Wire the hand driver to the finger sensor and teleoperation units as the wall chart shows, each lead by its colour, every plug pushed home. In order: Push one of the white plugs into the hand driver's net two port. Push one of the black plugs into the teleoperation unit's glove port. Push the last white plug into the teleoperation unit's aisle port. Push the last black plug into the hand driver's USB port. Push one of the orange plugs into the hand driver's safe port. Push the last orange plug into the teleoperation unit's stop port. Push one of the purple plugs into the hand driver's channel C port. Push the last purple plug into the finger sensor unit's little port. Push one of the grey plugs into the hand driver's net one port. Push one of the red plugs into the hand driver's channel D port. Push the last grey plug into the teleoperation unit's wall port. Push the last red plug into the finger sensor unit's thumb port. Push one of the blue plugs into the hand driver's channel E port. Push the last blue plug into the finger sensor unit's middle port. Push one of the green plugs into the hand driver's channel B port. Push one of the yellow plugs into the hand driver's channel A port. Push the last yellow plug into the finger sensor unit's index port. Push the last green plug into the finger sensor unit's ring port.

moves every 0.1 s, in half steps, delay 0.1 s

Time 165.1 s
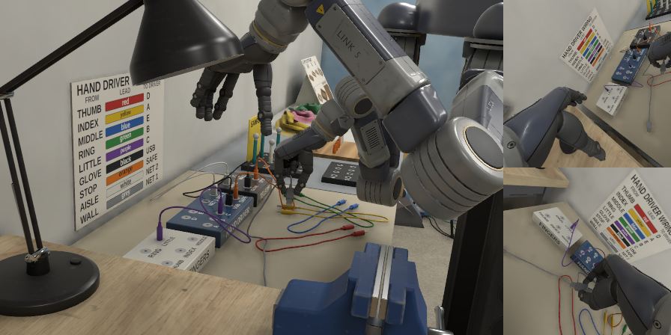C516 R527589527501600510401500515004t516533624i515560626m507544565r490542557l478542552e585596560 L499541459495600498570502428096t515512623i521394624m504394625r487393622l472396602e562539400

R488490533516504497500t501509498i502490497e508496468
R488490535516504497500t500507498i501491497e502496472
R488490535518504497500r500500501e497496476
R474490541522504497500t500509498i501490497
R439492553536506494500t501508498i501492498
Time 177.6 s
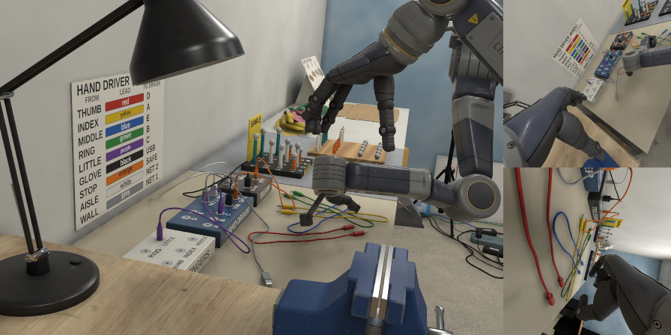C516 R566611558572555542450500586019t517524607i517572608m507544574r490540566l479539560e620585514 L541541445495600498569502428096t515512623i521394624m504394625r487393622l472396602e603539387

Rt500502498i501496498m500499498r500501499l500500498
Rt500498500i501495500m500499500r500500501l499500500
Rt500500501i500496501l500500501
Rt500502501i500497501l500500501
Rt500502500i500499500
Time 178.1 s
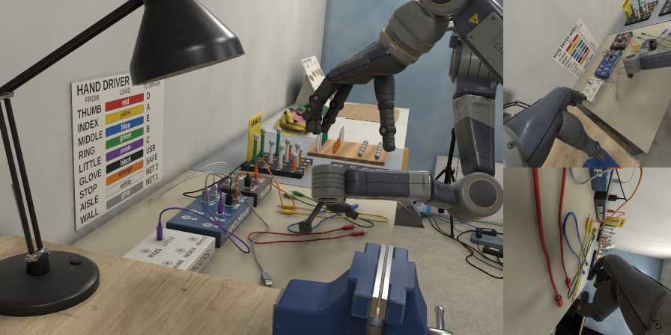C516 R566613558572556542450500586013t517527607i517566608m507543574r490540566l479539560e621585514 L541541445495600498569502428096t515512623i521394624m504394625r487393622l472396602e603540387

R502506504500506500500t500507497i501493497m500500499r500501498l500500498e489492487
R502514504500514500500t500502500i500499500m500501501r499500500l501500500e475480475
R502522504500524500500t501504499i501496499m500500499r500500499l500500499e462472470
R504528506500530502500t501507498i501493498m500500497r500500497l500500498e451470471
R506532506500526502500t500499501i499502501m500500501r500500501l500500501e457472478
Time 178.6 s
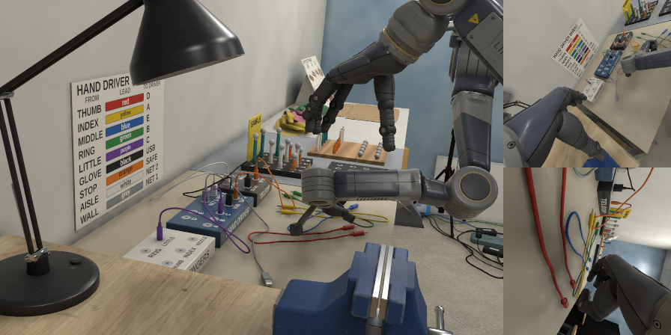C516 R566618558578556529465500594004t518533605i519560606m507543573r490540565l479539558e613580508 L541541445495600498569502428096t515512623i521394624m504394625r487393622l472396602e603540387

R508534506500516500500i499504502r500500501l500500501e471478484
R510528505m499500502e484488491
R508520504
R506510504500494502500t500499500
R508504506500486500500
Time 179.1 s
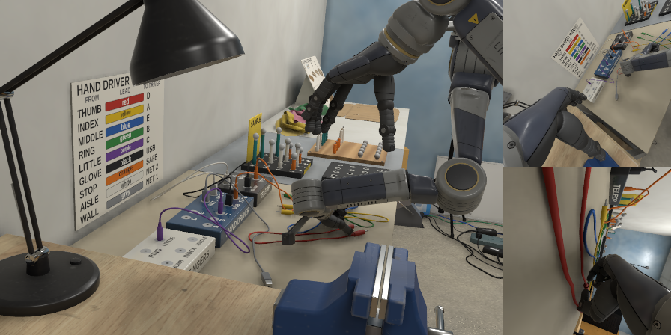C516 R568624559579556524471500596008t517530607i518564608m506543574r490540566l478539559e609577506 L541541445495600498569502428096t515512623i521394624m504394625r487393622l472396602e603539387

R510502507498480500500
R512502507498478500500
R512502507500478500500
R512502507500480500500t501499500
R508502506500486500500
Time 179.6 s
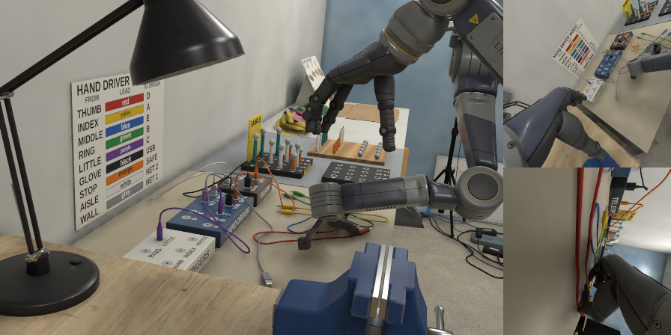C516 R570625561573556538453500589008t517530606i518563608m506543574r490540566l478539559e620581508 L541541445495600498569502428096t515512623i521394624m504394625r487393622l472396602e603539387

Ri500501500
R502502502500498500500t502500500
hold
hold
hold
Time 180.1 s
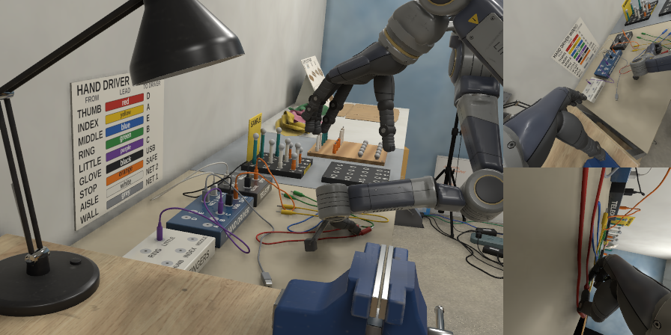C516 R570625561571556542449500586009t517530606i518564608m506543574r490540566l478539559e624582510 L541541445495600498569502428096t515512623i521394624m504394625r487393622l472396602e603539387

R508502504500510500500t502500501
R514502507500518500500
R516502507500520500500
R514502505500518500500e480492491
R510502505e486494491
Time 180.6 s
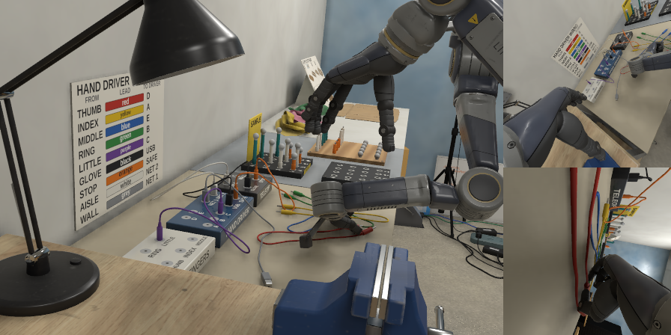C516 R573625562576556532461500592009t517530606i518564608m506543574r490540566l478539559e620581508 L541541445495600498569502428096t515512623i521394624m504394625r487393622l472396602e603540387

R506502502500504500500
hold
Rt502499501
hold
R504502502
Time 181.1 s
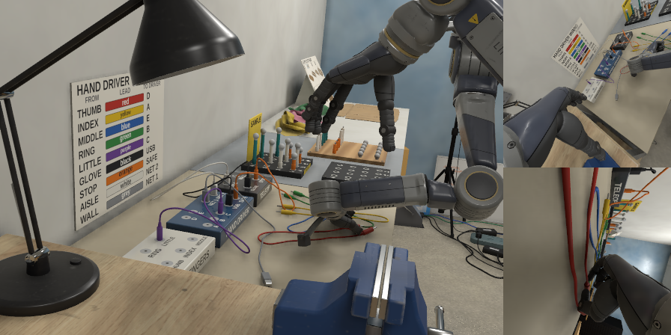C516 R573625562577556531463500593008t517531606i518564608m506543574r490540566l478539559e619580507 L541541445495600498569502428096t515512623i521394624m504394625r487393622l472396602e603540387

R506502502t502498502
R508502504
R508502504
hold
hold
hold
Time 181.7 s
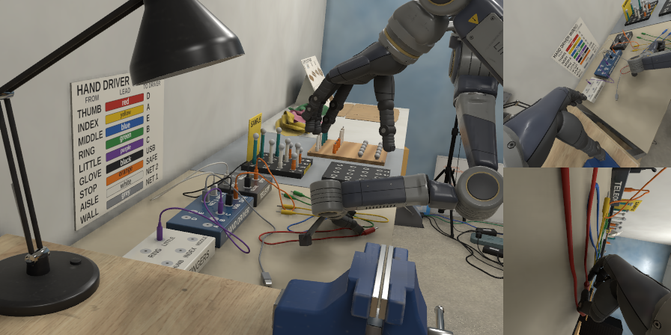C516 R574625562577556531463500593009t517530607i518564608m506543574r490540566l478539559e620581508 L541541445495600498569502428096t515512623i521394624m504394625r487393622l472396602e603540387

hold
Rt501501501i500498500
Rt500505500i500495500
hold
R504502502i501495500
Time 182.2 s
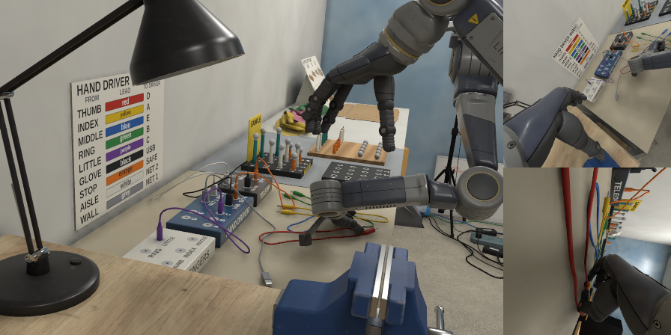C516 R574625562577556531463500593005t517532607i518562608m506543574r490540566l478539559e620581508 L541541445495600498569502428096t515512623i521394624m504394625r487393622l472396602e603540387

Ri501495500
Ri501495500
Rt501497499i500499499
Rt501502497i501496497m500501499r500500499l501500499
Rt501508495i501491495m501500497r500500497l501500497
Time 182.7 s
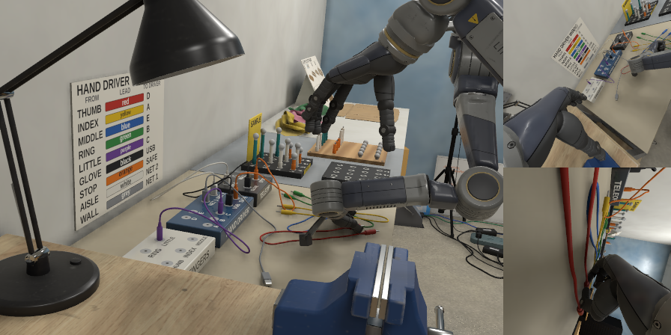C516 R574625562577556531463500593003t517533606i518559608m506543574r490540566l478539559e620581508 L541541445495600498569502428096t515512623i521394624m504394625r487393622l472396602e603540387

Rt501511495i502489495
R502498500m500500497r500500497
R500484500m500500497r500500497l501500498
R498460500t501511495m500500497l501500498
R492424500498496506500t501507497i501493496m500500497r500500497l500500498
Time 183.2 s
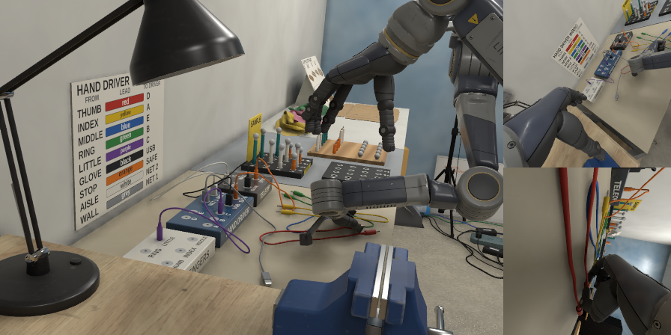C516 R574623562577556531463500593001t517535606i519557608m506543570r490540562l479539556e620581507 L541541445495600498569502428096t515512623i521394624m504394625r487393622l472396602e603540387

R490394499495492512500t501504498i500495497m500500497r500500497l500500498e509482476
R490376495491484522500m500500497l500500498e520478471
R482374495484474531500t500505498i500494497m500500497r500501498l500501498e520476471
R458388492478470537500t500507497i501493497m500501498e498470470
R429412486476468537500t500508496i501492496m500501498r499501499l500501499e470464468
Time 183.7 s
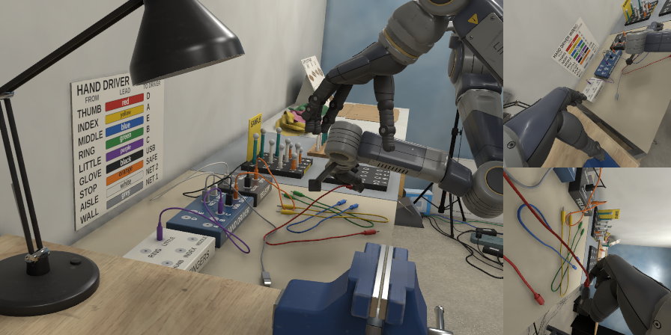C516 R568592560558574534449501586001t518534606i518557608m506543564r491540558l479540553e623574500 L541541445495600498569502428096t515512623i521394624m504394625r487393622l472396602e603539387

R403450483474466537500t501509495i502491495m500501499r499501499l500501499e459464472
R389482480470466538500t501510495i502490494m500501499e455470482
R387494480466466536500t501511495r500501499l500501499e451472487
R389498482462464534500i502489494r500501499e442470491
R389498482460464534500t501512494e434468496
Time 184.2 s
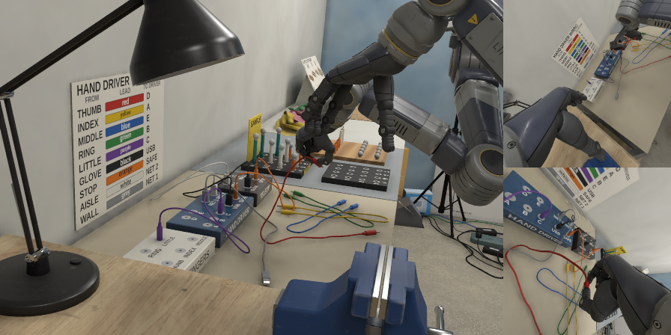C516 R539584554520596521424501565002t517535606i518557608m506545563r490541557l478541551e610564494 L541541445495600498569502428096t515512623i521394624m504394625r487393622l472396602e603539387

R389500484458464532500e421466508
R385502484456464528500e409462517
R381502484455466524500e398456531
R379502483453466521500
R377504483451466517500
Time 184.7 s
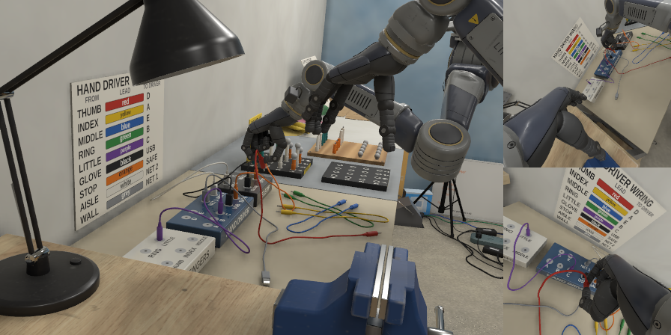C516 R505584547495598483407501536001t517535606i518557608m506545563r490542556l478542551e584553500 L541541445495600498569502428096t515512623i521394624m504394625r487393622l472396602e603539387

R375506483453468513500e398456581
R379516481457472512500e409460591
R401550485466478508500
R429580488476484505500
R462592492486494503500
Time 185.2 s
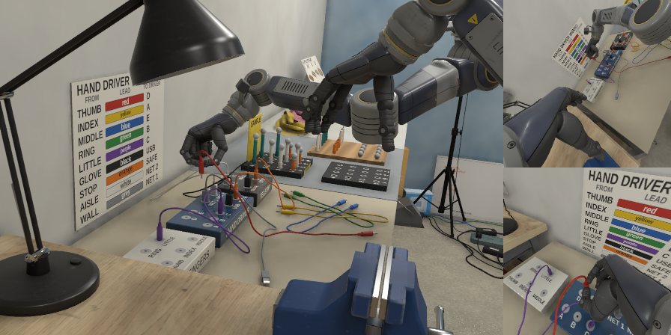C516 R474591541497585447400502509001t517535606i518557608m506545563r490542556l478542551e563547524 L541541445495600498569502428096t515512623i521394624m504394625r487393622l472396602e603540387

R490586495
R504562496
R504536498
R502518500t501510495i502490494r500501499
Rt501507497i501493496
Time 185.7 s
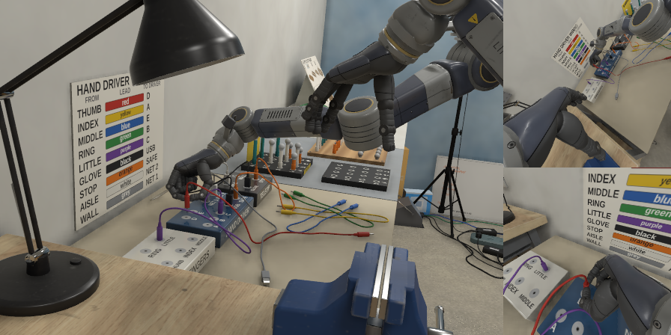C516 R471607540496583444400501507001t517535606i518557608m506545563r490542556l478542551e563553529 L541541445495600498569502428096t515512623i521394624m504394625r487393622l472396602e603540387

Rt501506498i501494497
hold
hold
hold
R504498498
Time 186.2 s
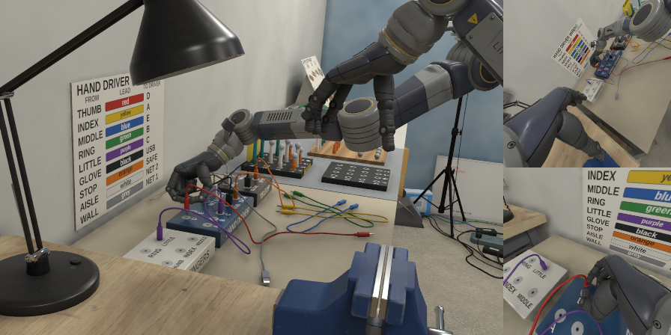C516 R471608540496583444400501508001t517535607i518557608m506545563r490543556l478542551e564553529 L541541446495600498569502428096t515512623i521394624m504394625r487393622l472396602e603540387

hold
hold
R504500500e496494502
hold
R500502500498500502500
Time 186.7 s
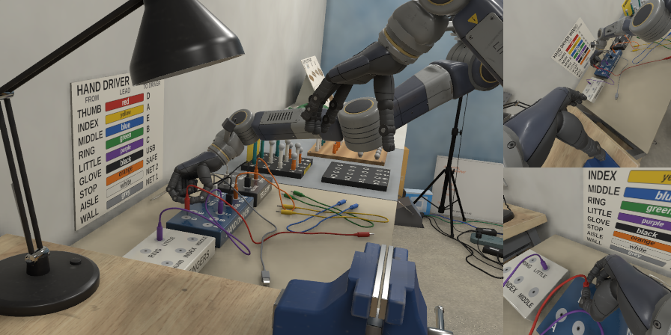C516 R471608540496583444400501508001t517535607i518557608m506545563r490543556l478542551e564553528 L541541445495600498569502428096t515512623i521394624m504394625r487393622l472396602e603539387

R500504500496500502500
R502506500
R502506502
R502506502
R502506500
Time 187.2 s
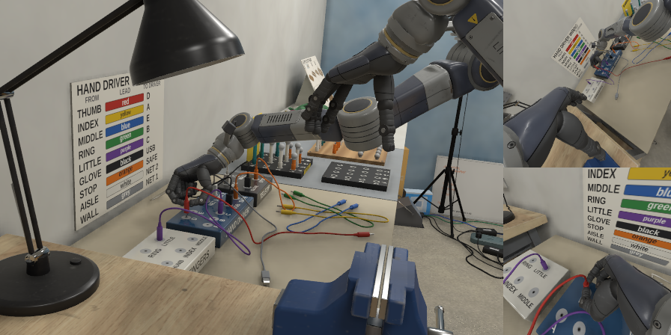C516 R471610540496582442400500508001t517535607i518557608m506545563r490543556l478542551e563553529 L541541446495600498569502428096t515512623i521394624m504394625r487393622l472396602e603540387

R504506500
Rt500507496i501493496
Rt501508496i502492496
R502504500t501509495i502491495
Rt501510495i502490495
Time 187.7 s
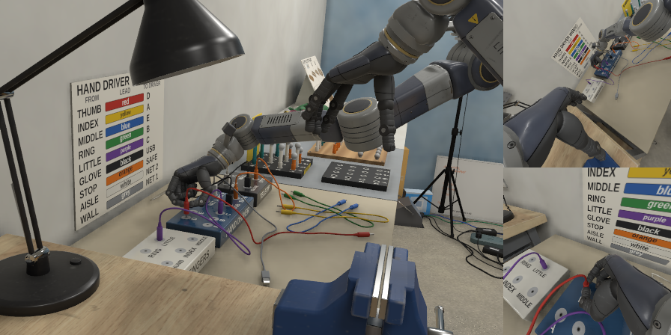C516 R471610540495582442400500508001t518535606i518557608m506545563r490543556l478542551e563553530 L541541445495600498569502428096t515512623i521394624m504394625r487393622l472396602e603540387

Rt501511495i502489494
Rt501515492i502486491
Rt502519488i502482487
R502502502t502520488
R502508502
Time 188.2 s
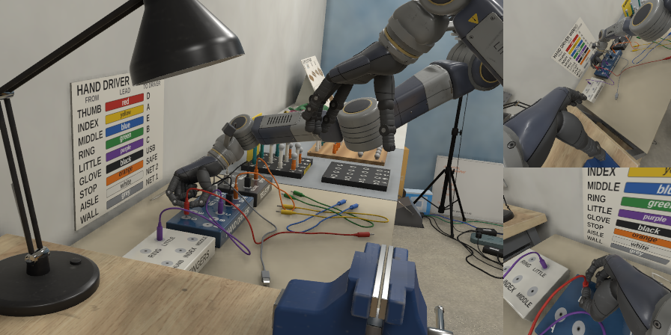C516 R471611540496582442400500508001t517535606i520556608m506545563r490543556l478542551e563553530 L541541445495600498569502428096t515512623i521394624m504394625r487393622l472396602e603540387

R504512502502500500500i503481487
R504512502
R504516502
R504520502
R504522500
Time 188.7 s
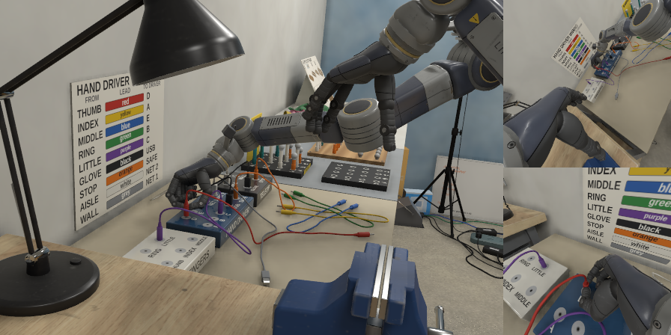C516 R471612540495582443400499508001t518535607i519556608m506545563r490543556l478542551e563554531 L541541445495600498569502428096t515512623i521394624m504394625r487393622l472396602e603540387

R504522498
R504520500
hold
hold
R504510498
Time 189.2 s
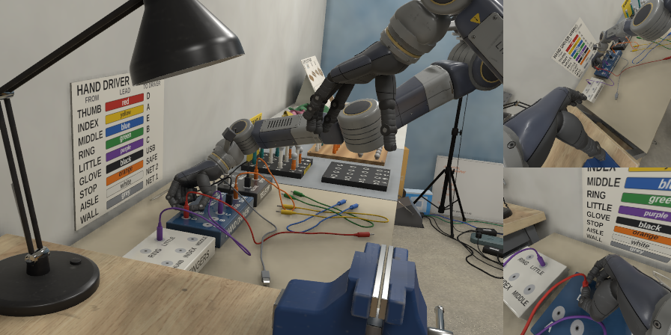C516 R471613540495582443400499508001t519535606i519556608m506545563r490543556l478542551e563555532 L541541445495600498569502428096t515512623i521394624m504394625r487393622l472396602e603540387

R504502498
R502498498
R502496498
R502494498
Rt502519489i504483488
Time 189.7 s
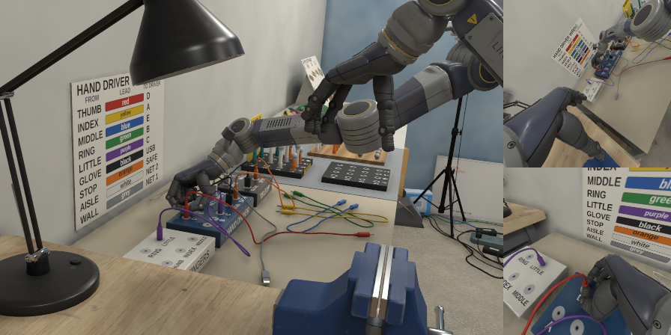C516 R471613540496582443400500508001t518535607i519556609m506545563r490543556l478542551e564555531 L541541446495600498569502428096t515512623i521394624m504394625r487393622l472396602e603540387

Rt501514492i503486491m500500499r500501499l500501499
Rr500501500
R502496500t501517490i503484489
Rt502519489i504483488l500500501e504512508
Rt502521487i504481486m500500501e511528515
Re515534519
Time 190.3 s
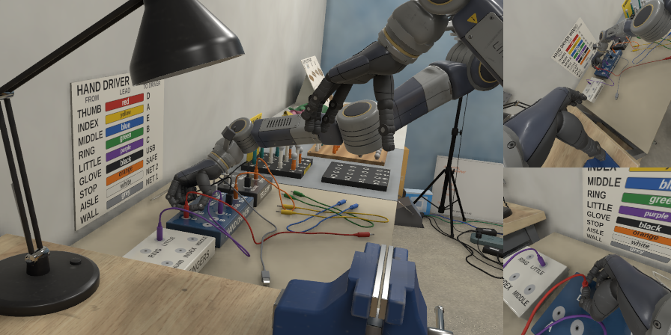C516 R471613540496582443400500508000t518535607i519556609m506545562r490544556l478542551e565558532 L541541446495600498569502428096t515512623i521394624m504394625r487393622l472396602e603539387

Rt502519488i504482487e515534521
Rt502517490i503483489e513532523
Rt502518489e513530525
Rt502514492i503486491m500500499l501500499e513528527
Rt501512494i502489493e512524529
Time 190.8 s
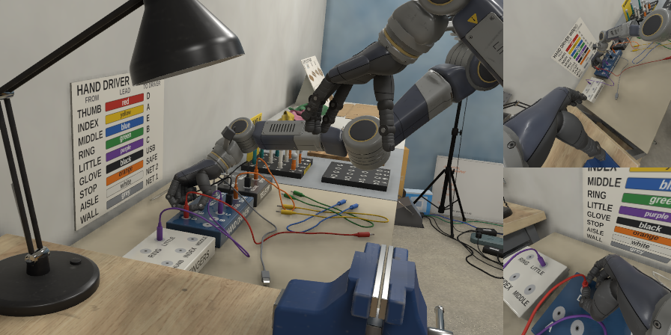C516 R471613540496582443400500508000t518535607i519556609m506545563r490544556l478542551e570567537 L541541446495600498569502428096t515512623i521394624m504394625r487393622l472396602e603540387

Rt501511494e512522531
Re510520531
Rt502513493i499488492m500500501l500500501e510518533
Rt502515492i498487491e510516533
Rt503517490i500485489e508514532
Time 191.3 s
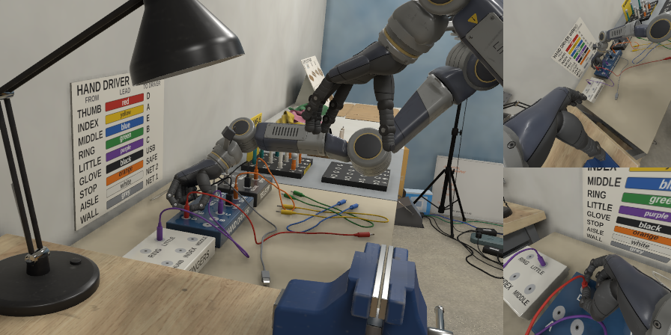C516 R471613540496582443400500508000t516535607i520556609m506545562r490544556l478542551e573573546 L541541446495600498569502428096t515512623i521394624m504394625r487393622l472396602e603539387

Rt502513493i502488492e508512534
Rt502511494i502489493e508510534
Re506506532
Rt502513493i500488492
Rt502511494i502490493
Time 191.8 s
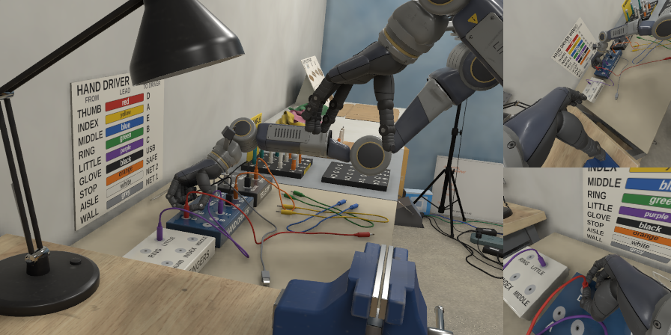C516 R471613540496582443400500508001t516535607i518556609m506545563r490544556l478542551e576576553 L541541446495600498569502428096t515512623i521394624m504394625r487393622l472396602e603539387

hold
hold
R502502500t502510495i502491494m500500501r500499501l501499500
R504500502t502504498i501498497m500499505r500498504l500499501
R503482512t501498499i499505498m500499509r500497507l501496505
R505454524t501495500i499508499m500499509r500498508l501498505
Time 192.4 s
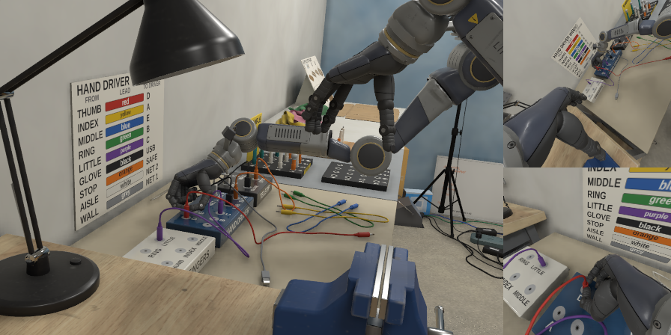C516 R471612541496582443400500508000t517536606i519557607m506544567r490541559l478541553e576576554 L541541445495600498569502428096t515512623i521394624m504394625r487393622l472396602e603540387

R502410528t500493501i499508500l500499504
R509384521t500496500m500500503r500500504l500500502
R534380502i500501500l500500502
R563398483
R588436471l500500502
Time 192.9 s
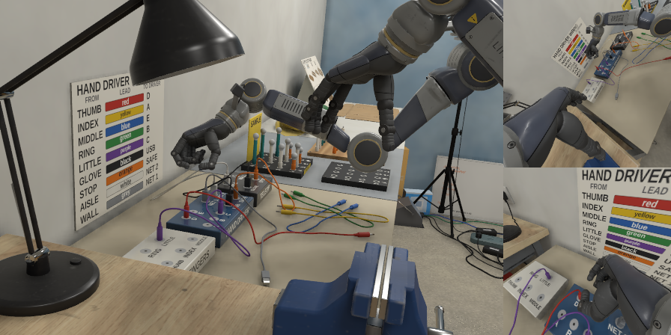C516 R476586544495582443400499508010t517530606i518565607m507544574r490540566l478539557e574574555 L541541446495600498569502428096t515512623i521394624m504394625r487393622l472396602e603539387

R598472465
R578490472
R549496485
R522500493l501500501
hold
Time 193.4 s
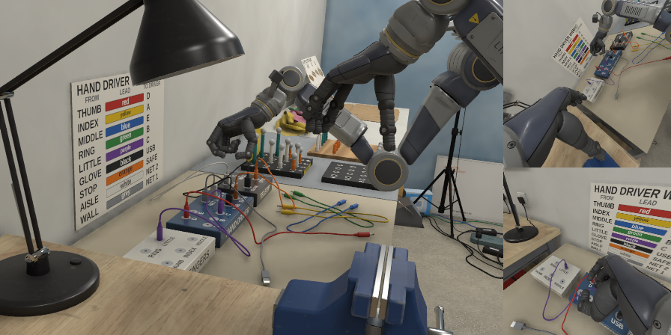C516 R495580538495582443400500508009t517530606i518564607m507544574r490540566l478539559e585583551 L541541445495600498569502428096t515512623i521394624m504394625r487393622l472396602e603539387

R502500500
hold
B501500500
B508496500
B519489500
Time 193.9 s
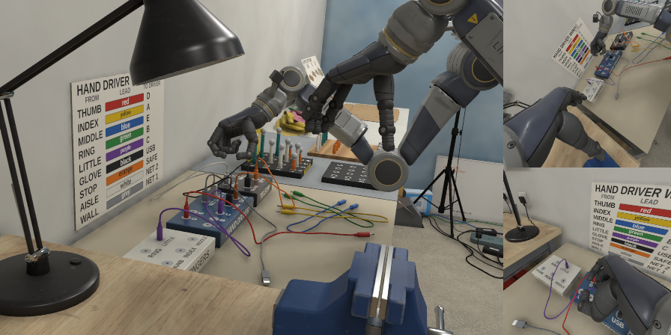C516 R495579538495582443400500508009t517530606i518564607m507544574r490540566l479539560e584583551 L541541446495600498569502428096t515512623i521394624m504394625r487393622l472396602e602540387

B529484500
B531484500
B523488500
B510495500
hold
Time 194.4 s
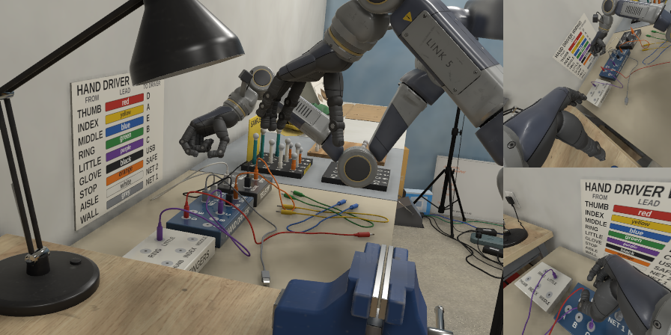C516 R478582544496582443400501508009t517530606i518564607m507544574r490540566l479539560e571583556 L524542452496600497569501428096t515512623i521394624m504394625r487393622l472396602e589539392

hold
hold
hold
hold
hold
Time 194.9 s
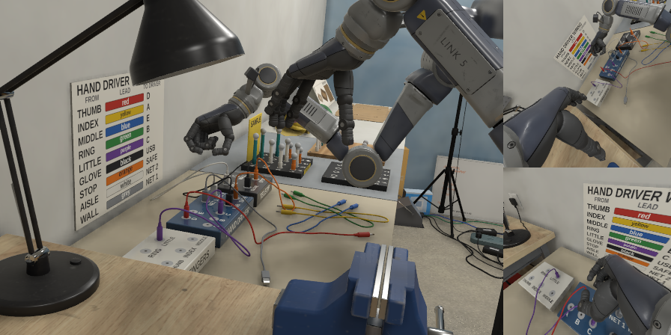C516 R481580543496582443400500508009t517530606i518564607m507544574r490540566l479539560e571583556 L526541451495600498569502428096t515512623i521394624m504394625r487393622l472396602e589540392

hold
hold
hold
hold
Rt501497504i499504506
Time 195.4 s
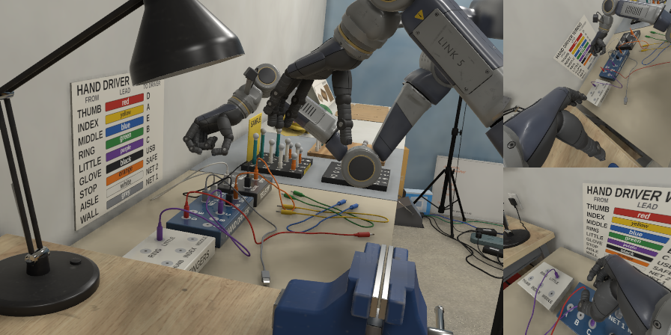C516 R481580543496582443400500508009t517530606i518564607m507544574r490540566l479539560e571583556 L527541451495600498569502428096t515512623i521394624m504394625r487393622l472396602e589539392

Rt500486514i497516515
Rt501474518i497531517
Rt500466513i499535509
Rt498473504
Rt497484499i501510498
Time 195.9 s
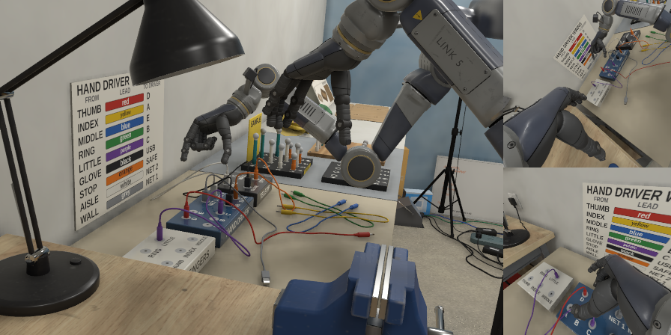C516 R481580543496582443400500508064t518495625i515603624m507544574r490540566l479539560e571583556 L527541451495600498569502428096t515512623i521394624m504394625r487393622l472396602e589540392

Rt497493498
hold
R502498500500498500500t500507501i500496501
R508498492504490500500t500515501i500488501
R515500481512480501500t500515501i500488501
R522502469518466501500t500511500i500491500
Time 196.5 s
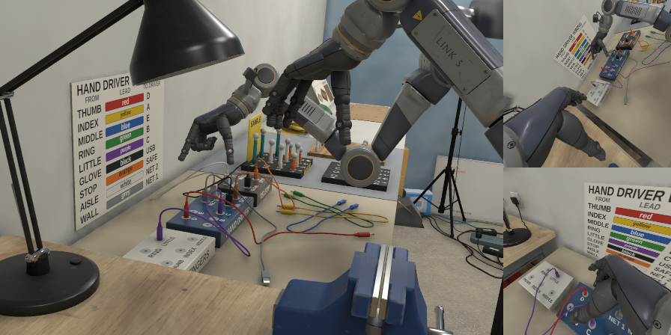C516 R482580542498583444400500504061t515496625i515599626m507544574r490540566l479539560e571583556 L527541451495600498569502428096t515512623i521394624m504394625r487393622l472396602e589540392

R528504461524452503500t500511500i500491500
R530502460528448506500t500513500i500489500
R530502458528446508500t500512500i500490500
R528502459525446511500t500510500i500490500
R528504463523446513500t500509500i500488500
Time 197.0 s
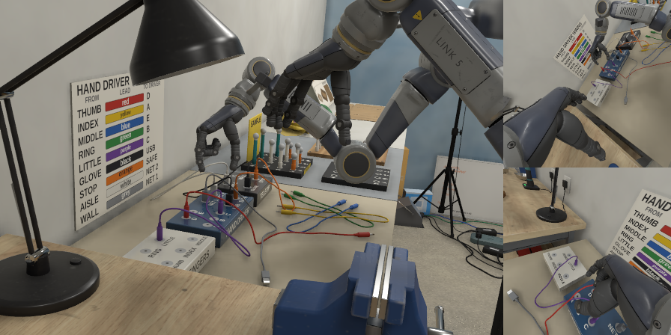C516 R489582533513594468408500462032t515515625i515581626m507544574r490540566l479539560e567580557 L527541451495600498569502428096t515512623i521394624m504394625r487393622l472396602e589540392

R530504464521446515500t500508500i500488500
R530502466521446517500t500501499i500495499
R530502466519446521500t501514497i502484496m500500498r500500498l500500498
R530504468515448523500t500501499i500496499m500500501r500500499l500500499
R530504470513448523500t501513497i501486496m500500499r500500498l500500499
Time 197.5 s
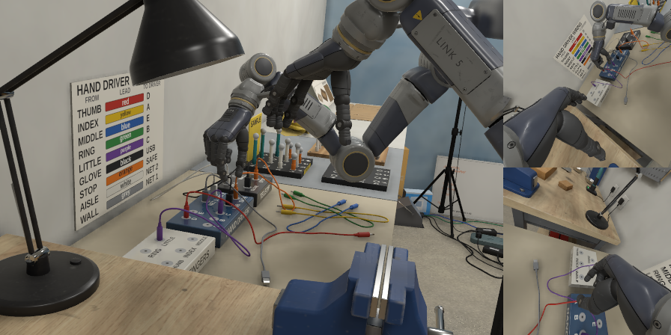C516 R496583524507600495439500421015t515525624i516566625m507544573r490540566l479539559e566579557 L527541451495600498569502428096t515512623i521394624m504394625r487393622l472396602e589539392

R530504470513446525500t499497502i498505502m500500502r500500501l500500501
R530504470509446527500t500505499i500497499m500500499r499500500l500500501
R532506472505446526500t499494502i499508503m500500501r500500501
R531506474502446528500
R529506474500448528500i499506501
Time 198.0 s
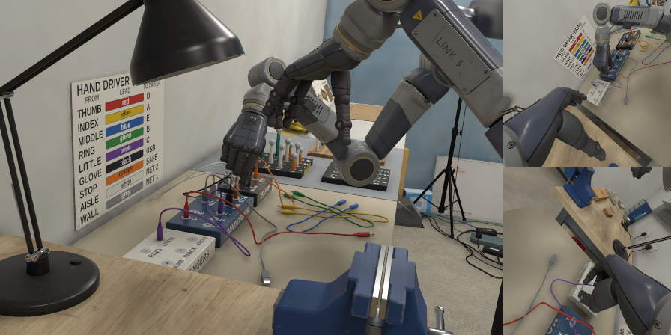C516 R504585515482598502487500401005t515532623i516561624m507544573r490540566l479539559e569582557 L527541451495600498569502428096t515512623i521394624m504394625r487393622l472396602e589540392

R527506475496448528500
R529510476495446526500
R529512478493446526500
R527516477489446525500
R525520477485446525500
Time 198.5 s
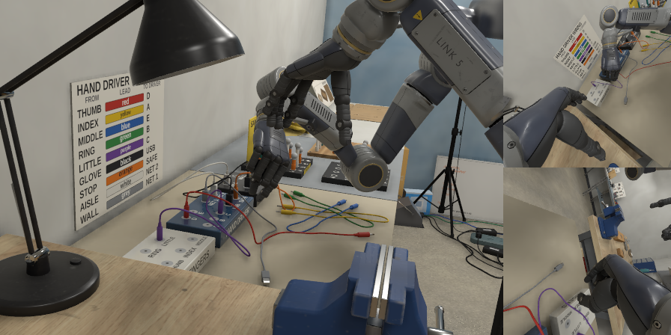C516 R511587506458589480543500410013t515527625i515566625m507544574r490540566l479539559e575586559 L527541451495600498569502428096t515512623i521394624m504394625r487393622l472396602e589540392

R523524479483446523500
R521528483481446521500
R519536487481448519500
R515542489479446517500
R510548493477446515500
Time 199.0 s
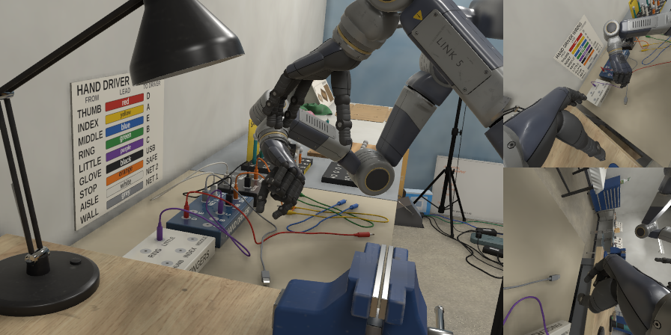C516 R517595499461573444582500442013t515527625i515566625m507544574r490540566l479539559e578587560 L527541451495600498569502428096t515512623i521394624m504394625r487393622l472396602e589540392

R504554498477454511500
R500556502481464509500
R500548502490478505500
R502536500
R504520500
